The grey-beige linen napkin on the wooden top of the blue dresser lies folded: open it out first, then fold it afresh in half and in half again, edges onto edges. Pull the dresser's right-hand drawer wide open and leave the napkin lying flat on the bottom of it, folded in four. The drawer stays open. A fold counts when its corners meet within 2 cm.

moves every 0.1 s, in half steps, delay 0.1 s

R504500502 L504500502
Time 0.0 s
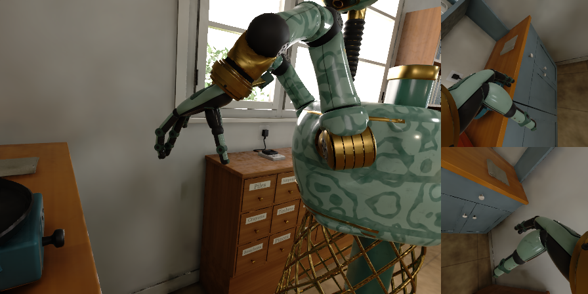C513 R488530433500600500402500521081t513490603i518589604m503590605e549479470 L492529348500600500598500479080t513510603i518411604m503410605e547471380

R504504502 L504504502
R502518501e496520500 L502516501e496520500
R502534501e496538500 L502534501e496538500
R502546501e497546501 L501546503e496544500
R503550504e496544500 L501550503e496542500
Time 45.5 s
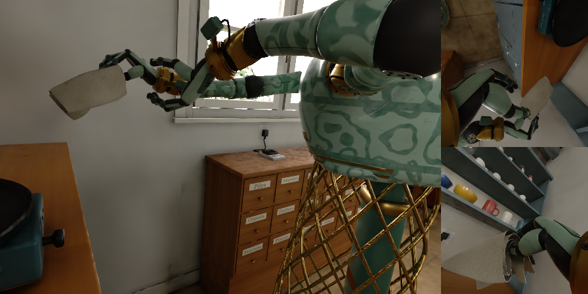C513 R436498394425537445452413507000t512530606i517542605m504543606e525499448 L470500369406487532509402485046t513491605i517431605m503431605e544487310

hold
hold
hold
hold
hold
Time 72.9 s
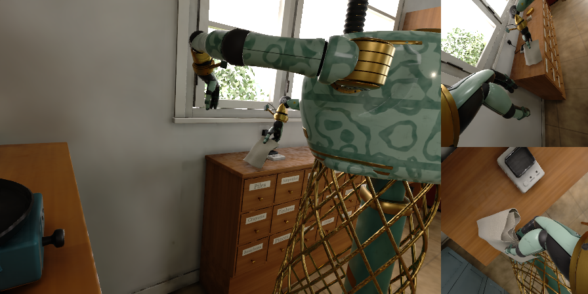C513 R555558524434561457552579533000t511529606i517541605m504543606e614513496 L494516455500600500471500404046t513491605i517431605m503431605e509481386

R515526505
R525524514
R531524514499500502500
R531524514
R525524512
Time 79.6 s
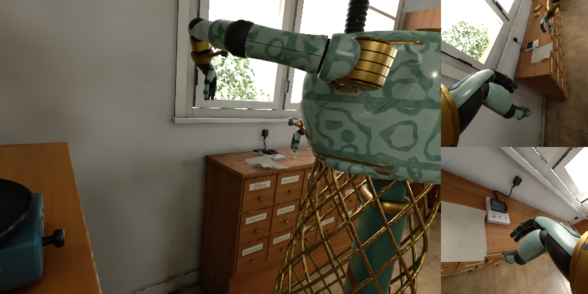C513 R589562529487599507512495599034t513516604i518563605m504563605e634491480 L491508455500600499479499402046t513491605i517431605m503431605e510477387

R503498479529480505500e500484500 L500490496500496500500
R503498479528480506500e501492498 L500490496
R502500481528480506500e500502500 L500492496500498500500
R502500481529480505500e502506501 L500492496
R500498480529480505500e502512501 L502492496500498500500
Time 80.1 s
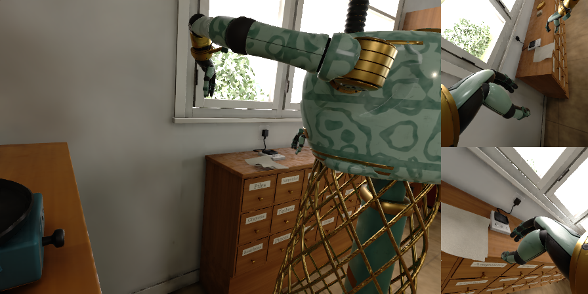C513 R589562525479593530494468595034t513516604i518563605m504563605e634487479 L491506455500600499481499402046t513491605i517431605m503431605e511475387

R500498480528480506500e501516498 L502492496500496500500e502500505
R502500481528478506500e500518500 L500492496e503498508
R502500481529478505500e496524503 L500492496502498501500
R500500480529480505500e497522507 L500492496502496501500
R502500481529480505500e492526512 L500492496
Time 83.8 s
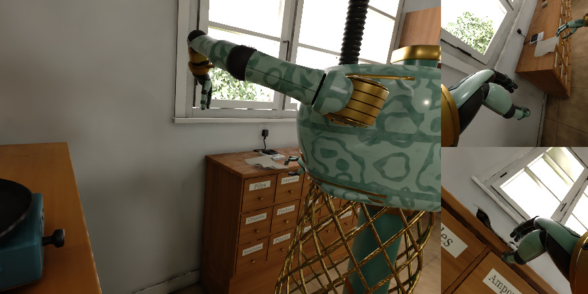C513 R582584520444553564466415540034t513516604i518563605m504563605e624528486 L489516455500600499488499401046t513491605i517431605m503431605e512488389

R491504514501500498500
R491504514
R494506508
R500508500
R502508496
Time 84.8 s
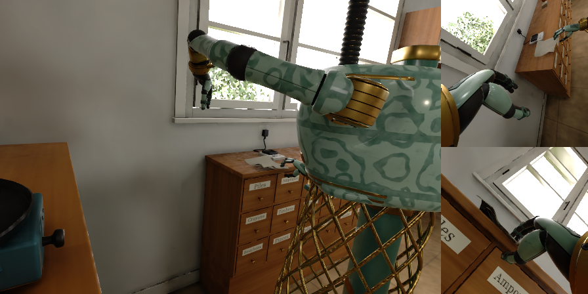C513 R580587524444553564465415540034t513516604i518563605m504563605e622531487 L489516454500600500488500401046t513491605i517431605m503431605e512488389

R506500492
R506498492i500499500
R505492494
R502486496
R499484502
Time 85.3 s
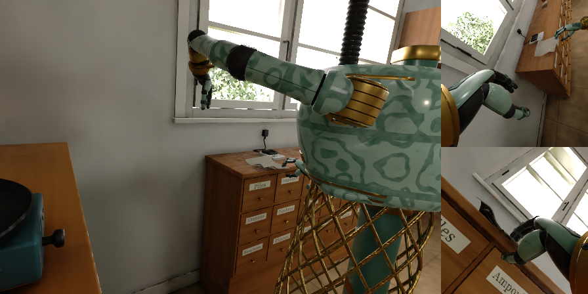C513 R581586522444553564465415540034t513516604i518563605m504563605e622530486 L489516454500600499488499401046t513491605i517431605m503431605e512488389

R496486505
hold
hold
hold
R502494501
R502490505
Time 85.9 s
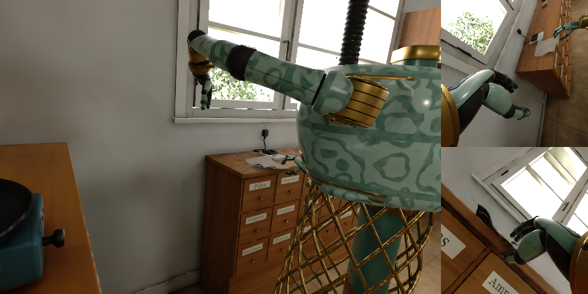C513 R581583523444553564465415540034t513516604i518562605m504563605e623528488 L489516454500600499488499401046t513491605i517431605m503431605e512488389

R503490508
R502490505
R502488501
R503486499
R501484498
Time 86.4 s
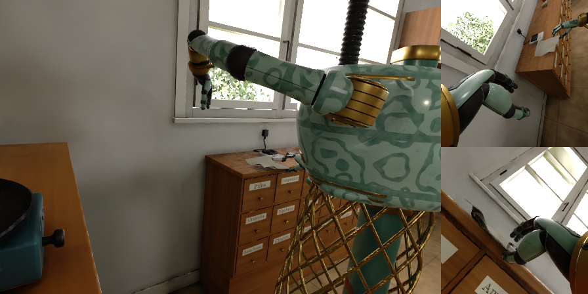C513 R581581525444553564465415540034t513516604i518562605m504563605e623525490 L489516454500600499488499401046t513491605i517431605m503431605e512488389

R501484498
R501488498
R500490500
R500490500
R501492498
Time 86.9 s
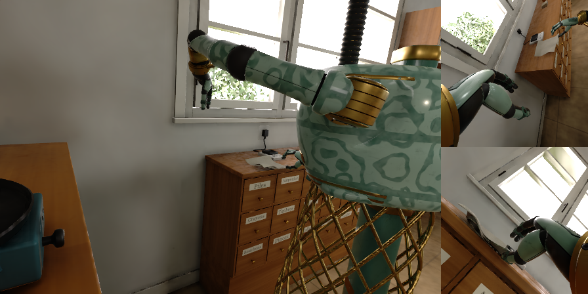C513 R581577525444553564465415540034t513516604i518562605m504563605e623522492 L489516454500600499488499401046t513491605i517431605m503431605e512488389

R501496498
R501498498
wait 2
R496498505499502502500t500504500i500497500m500496500
R491498509t500505500i500496500
R495498506i500496500m500496500
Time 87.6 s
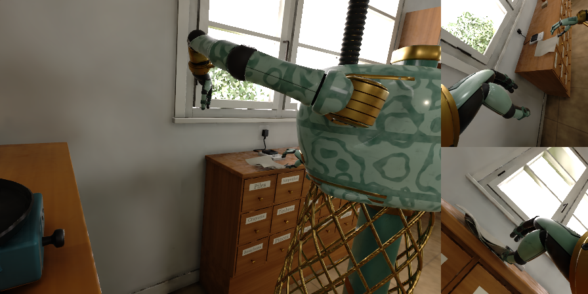C513 R580576526445553564466415540033t513517604i518562605m504562605e622521492 L489516454500600499488499401046t513491605i517431605m503431605e512488389

Rt500504500i500496500m500496500
Rt500504500i500496500m500496500
Rt500504500i500496500m500496500
Rt500504500i500496500m500496500
Rt500504500i500496500m500496500
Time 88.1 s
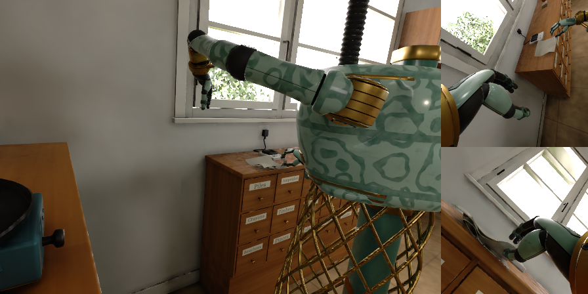C513 R579576527445553564466415541020t513523604i518556605m504556605e622521493 L489516454500600499488499401046t513491605i517431605m503431605e512488389

Rt500504500i500496500m500496500
Rt500504500i500496500m500495500
Rt500504500i500496500m500495500
Rt500504500i500496500m500495500
Rt500504500i500495500m500495500
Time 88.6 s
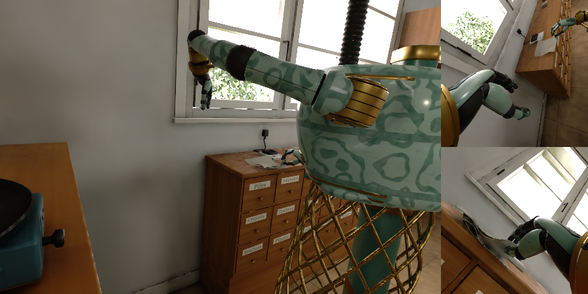C513 R579576527445553564466415541009t513529604i518550605m504549605e622521493 L489516454500600499488499401046t513491605i517431605m503431605e512488389

Rt500504500i500495500m500495500
Rt500504500i500495500m500495500
Rt500505500i500495500m500495500
Rt500506500i500494499m500495500
Rt500507499i500494498m500494499
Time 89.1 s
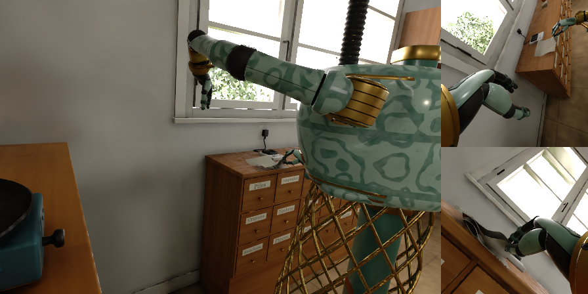C513 R579576527445553564466415541000t513532605i518545606m504543606e622521493 L489516454500600499488499401046t513491605i517431605m503431605e512488389

Rt500508497i499495498m500497498
Rt501515495i499490497m500494497
Rt501521492i498487495m501492496
Rt502522491i498486494m501491495
Rm501491495
hold
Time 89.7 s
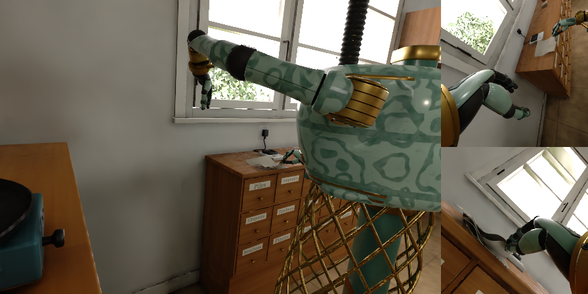C513 R579576527445553564466415541000t513532606i519542605m504542607e622521493 L489516454500600499488499401046t513491605i517431605m503431605e512488389

hold
R488494492492500489500t501521492
R475490486481500480500
R472488485475500477500e472442540
R473486487475500477500e467442538
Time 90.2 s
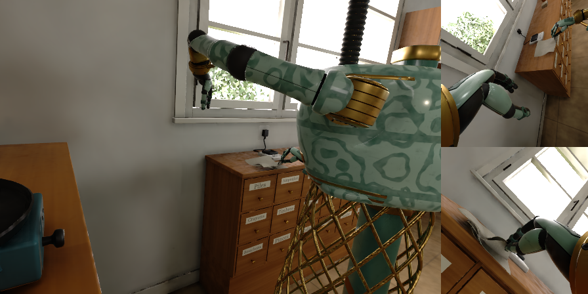C513 R576575525451564558458424549000t513533605i519542605m505543607e620515497 L489516454500600499488499401046t513491605i517431605m503431605e512488389

R471480491474502479500e469436528 Le503500504
R467474496473504478500e489432508 Le504500506
R463466505474506479500
R459458516476506480500
R456458524476506480500
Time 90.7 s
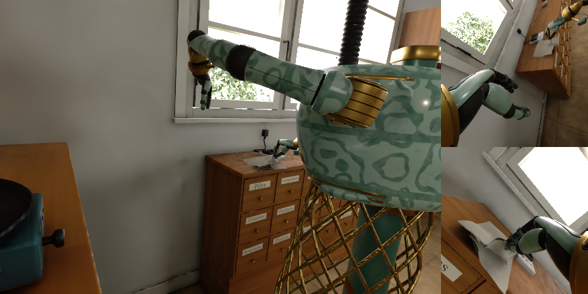C513 R567569524469586540446450568000t514534605i519542606m505543607e616496501 L489516454500600499488499401046t513491605i517431605m503431605e512488388

R454462527475506482500
R452466533475508482500
R448470540475510482500
R447474548479510488500
R445480556487510494500
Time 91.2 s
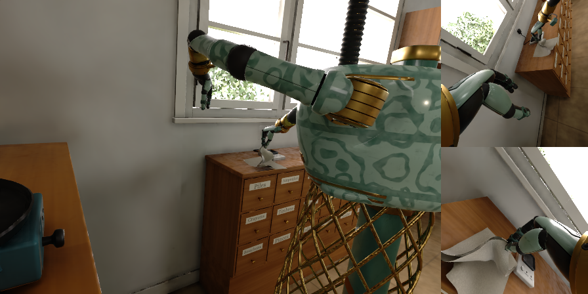C513 R554561533490598518445479581000t514534605i519543606m505543607e610482500 L489516454500600499488499401046t513491605i517431605m503431605e512488389

R448488564493512497500
R455496567496512500500
R462502571499512502500
R470512574504512502500
R478522576507512503500
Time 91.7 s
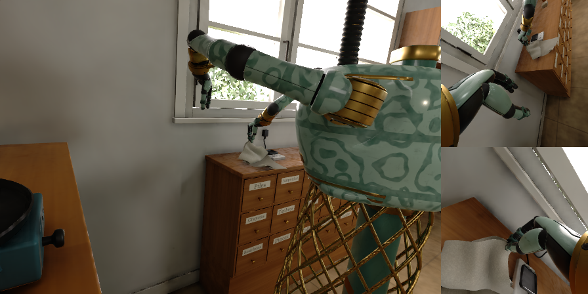C513 R541560552494599512452487587000t514534605i519543606m505544607e596483507 L489516454500600499488499401046t513491605i517431605m503431605e512488388

R487532576507514503500
R497540572507514503500e487594518
R507548565509512504500
R512548559510512502500
R523546555510514502500
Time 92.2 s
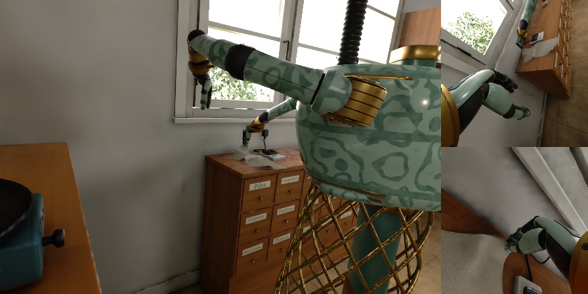C513 R538571572492598517462481591000t514534605i519543606m505543607e590503512 L489516455500600499488499401046t513491605i517431605m503431605e512488388

R530538545510512502500
R532528535508510502500
R523514517
hold
hold
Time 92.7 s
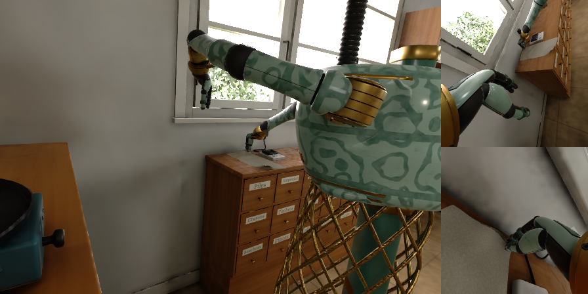C513 R544579582492597523470476592000t514534605i519543606m505543607e585515512 L489516454500600500488500401046t513491605i517431605m503431605e512488388

hold
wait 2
R505500494
R506500492
hold
hold
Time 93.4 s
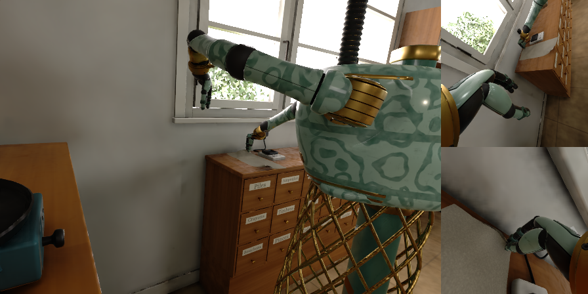C513 R544579582492597523470475592000t514534605i519543606m505543607e585515512 L489516454500600499488499401046t513491605i517431605m503431605e512488388

hold
Rt500517493i498489495m499493496
Rt499503497i499501499m499504498
Rt499488499i500515501m499515500
Rt499482499i500518500m500517499
Rt499481500i499519499m500514499
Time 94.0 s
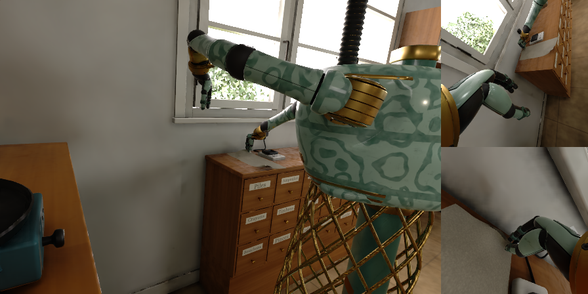C513 R544579582492597523470475592008t513530604i518550606m504551606e585515512 L489516455500600499488499401046t513491605i517431605m503431605e512488388

Rt500489500i499510499m500509499
Rt500496500i499504499m500504499
Rm500502500
Ri500499500
hold
R502496492
R501490494
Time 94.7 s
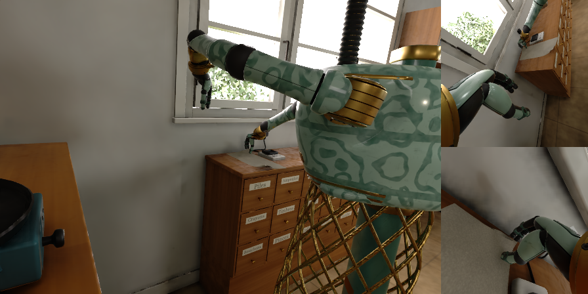C513 R544579582492597523470475592034t513516604i518563605m504563605e585515512 L489516455500600499488499401046t513491605i517431605m503431605e512488388

R501470487501496498500
R504442478501486498500
R512434461504480502500
R523448442507478503500
R534466428508476506500e557444482
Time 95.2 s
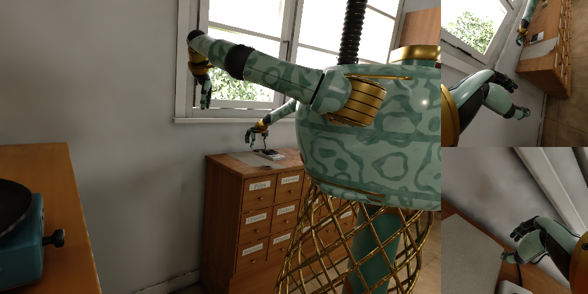C513 R545568579491597524462474589034t513516604i518562605m504563605e591503512 L489516455500600499488499401046t513491605i517431605m503431605e512488388

R541478422506478507500
R546486420506480505500
R547490423506482505500
R546494425508482506500
R545500428513484510500
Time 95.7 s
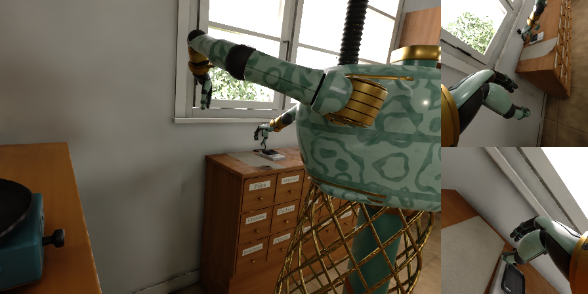C513 R555562559481594530447465577034t513516604i518562605m504563605e610492504 L489516454500600499488499401046t513491605i517431605m503431605e512488388

R545504433517486517500e575538444
R546508435519486520500e571558434
R548512436519486520500e563560426
R548518436520488518500e541540440 Le503502508
R547520438520488518500e516518470 Le504500506
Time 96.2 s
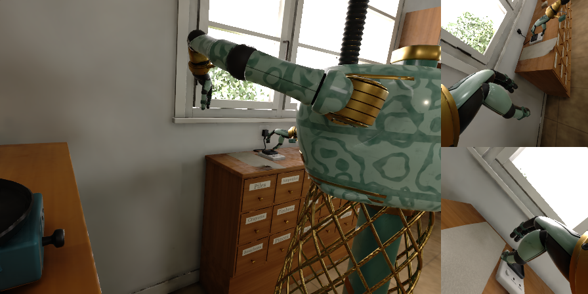C513 R567562541462583542445444562034t513516604i518562605m504563605e630503486 L489516454500600499488499401046t513491605i517431605m503431605e512488388

R542522443519486520500e502510496 Le503500508
R538524447519486520500e493518510
R536530451519488520500e488538516
R535540459519490520500e484558515
R529550467518492519500e481574509
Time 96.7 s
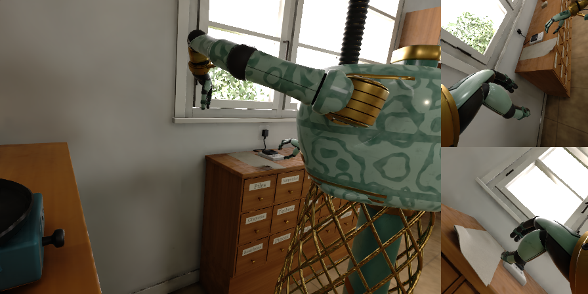C513 R578568526443564551452424543034t513516604i518562605m504563605e632509483 L489516454500600499488499401046t513491605i517431605m503431605e512488389

R518554475511492514500e478576505
R506550487e476556509
R497536501502498501500e476536513
R491518514e477518520
R491506515e484504519
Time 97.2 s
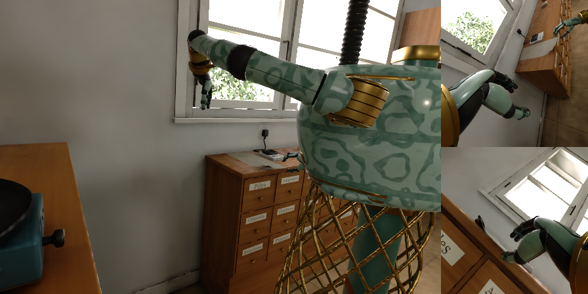C513 R581581522434553554459415533034t513516604i518562605m504563605e626526485 L489516454500600500488500401046t513491605i517431605m503431605e512488389

R496500509e492498512
Re498498504
hold
hold
hold
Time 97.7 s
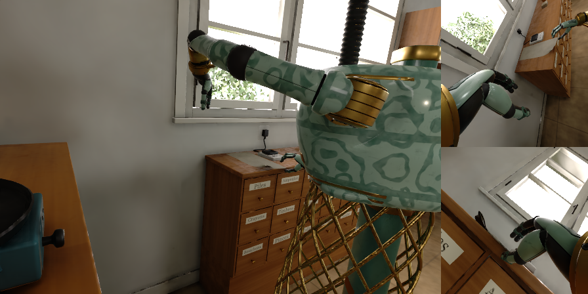C513 R579581524434553554459415533034t513516604i518562605m504563605e625526487 L489516454500600499488499401046t513491605i517431605m503431605e512488389

hold
R500500500
R499500502
hold
hold
R500494500
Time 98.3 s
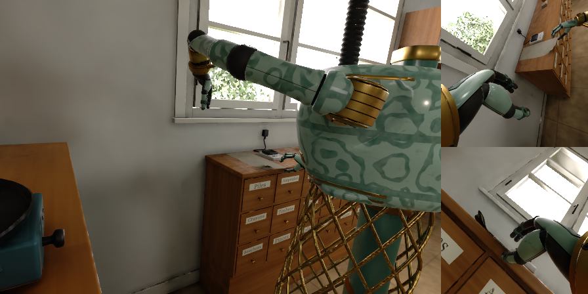C513 R579581525434553554459415533034t513516604i518562605m504563605e624526487 L489516454500600499488499401046t513491605i517431605m503431605e512488389

R500490504
R501488503
R500486500
R500486500
R497486501
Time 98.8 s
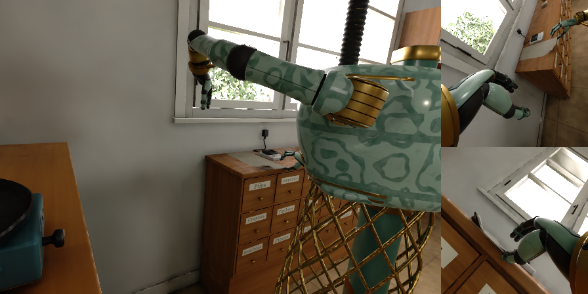C513 R579579526434553554459415533034t513516604i518562605m504563605e625524489 L489516454500600499488499401046t513491605i517431605m503431605e512488389

R498488504500500500500
R497490505
R495492506
R494494508
hold
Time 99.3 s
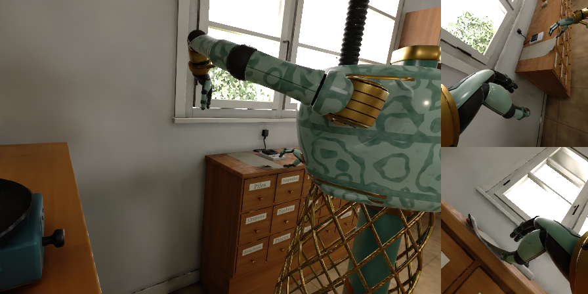C513 R578576528434553553459415534034t513516604i518562605m504563605e624521490 L489516454500600499488499401046t513491605i517431605m503431605e512488389

hold
hold
R501500498t500505500i500495500m500495500
R501502498
R501502498i500495500m500495500
R501502498t500504500i500495500m500495500
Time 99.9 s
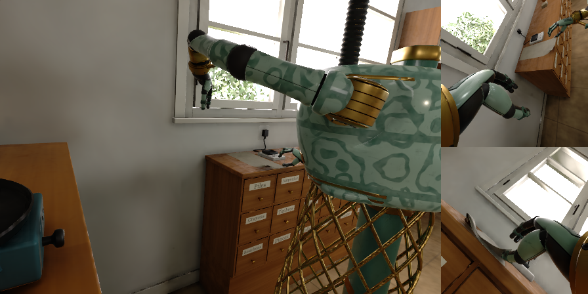C513 R578576528434553554459415533028t513519604i518559605m504560605e624521491 L489516454500600499488500401046t513491605i517431605m503431605e512488389

R501502498t500504500i500495500m500495500
R501502498i500495500m500495500
R501502498t500504500i500495500m500495500
R501502498t500504500i500495500m500495500
R501502498t500504500i500495500m500495500
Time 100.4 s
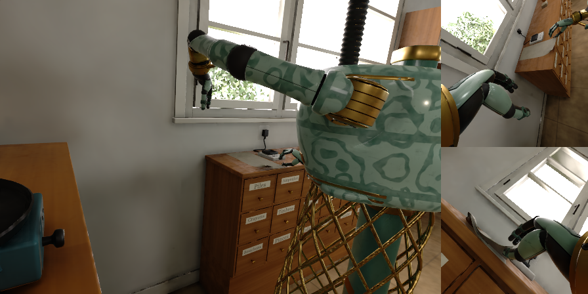C513 R577577529434553554459415533016t513524604i518552605m504553605e624522491 L489516454500600499488499401046t513491605i517431605m503431605e512488389

R501502498t500504500i500495500m500495500
R501502498t500504500i500495500m500495500
Rt499504500i500494500m500495500
Rt499505500i500494500m500495500
Rt500505500i500494499m500495500
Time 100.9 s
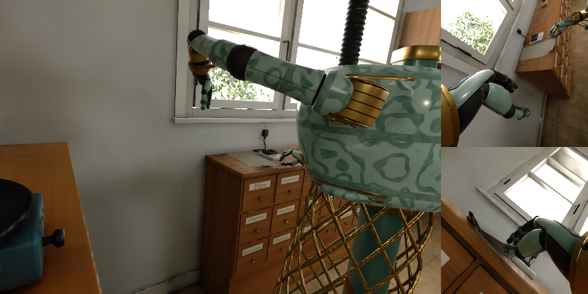C513 R577578529434553554459415533003t513529605i518545606m504546605e624522490 L489516454500600499488499401046t513491605i517431605m503431605e512488389

Rt500505500i500494498m500494500
Rt500506500
Rt500505499i500497499m500499499
Rt501511496i499493497m500496497
Rt502518493i498488495m500493496
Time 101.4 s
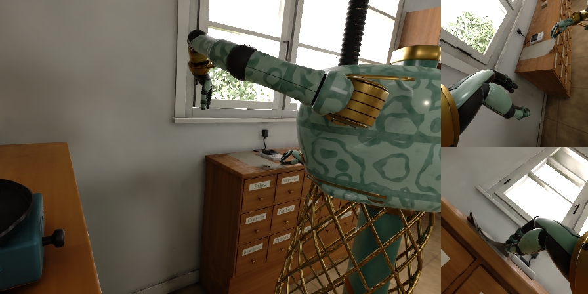C513 R577578529434553554459415533000t512531606i518542605m503541607e624522490 L489516454500600499488499401046t513491605i517431605m503431605e512488389

Rt502521492i498486494m501492496
hold
hold
Ri499487494
hold
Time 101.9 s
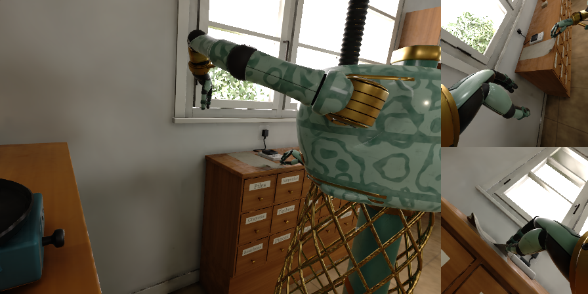C513 R577578529434553554459415533000t512532605i516540605m505540606e624522490 L489516454500600499488499401046t513491605i517431605m503431605e512488389

hold
Rt502520492
hold
hold
Re490500511
Re477498527
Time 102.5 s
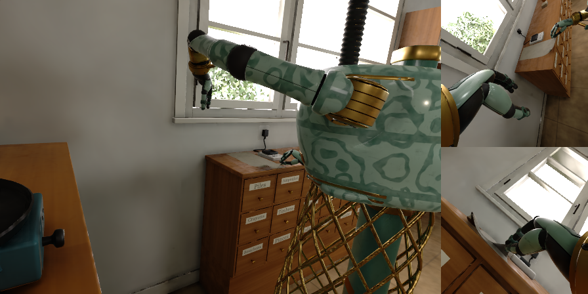C513 R577578529434553554459415533000t513532605i519540605m505540606e624522490 L489516454500600499488499401046t513491605i517431605m503431605e512488389

Re470498532
Re468500531
Re469500528
Re468502525
Re467504522
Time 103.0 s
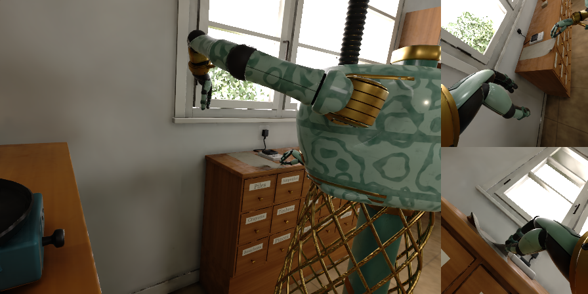C513 R577578529434553553459415533000t513532605i519540605m505540606e616522498 L489516454500600499488499401046t513491605i517431605m503431605e512488388

Re472506518
Re474506514
Re474506512
Re477506511
R501498498500498500500e477504511
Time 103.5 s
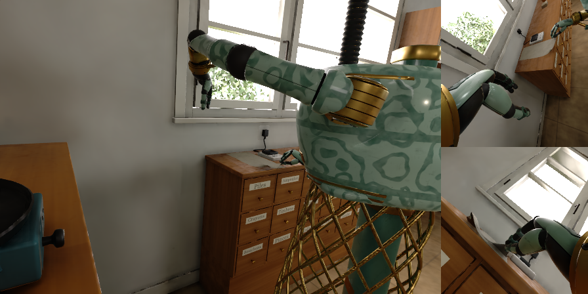C513 R577578529434553554459415533000t513532605i519540605m505540606e609523503 L489516454500600499488499401046t513491605i517431605m503431605e512488388

R493494506494490493500e474486517
R483488512490482484500
R478486514489478482500
R476484513487478481500
R474478512487476481500
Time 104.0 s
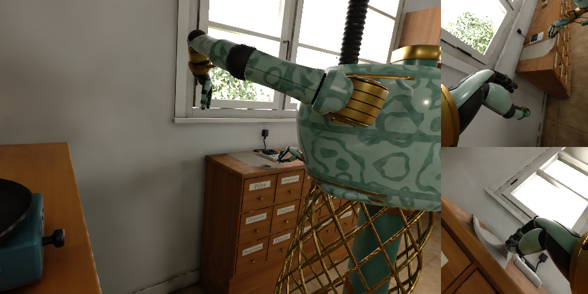C513 R574576531434562542447422533000t513532605i519540605m505540606e601517508 L489516454500600499488499401046t513491605i517431605m503431605e512488388

R468472512491476481500
R463466509493476481500
R460462506493474481500i497488494
R456464504494474480500
R454468499494474480500
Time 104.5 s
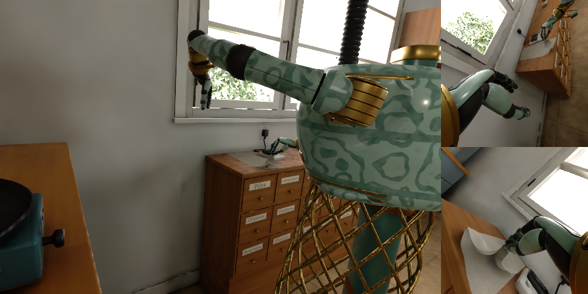C513 R565568534441578520426437524000t513532605i519540605m505541606e588501513 L489516454500600499488499401046t513491605i517431605m503431605e512488388

R454470494496476480500
R452472493498476481500
R449476487498474481500
R449480483499474479500
R448484478499476478500
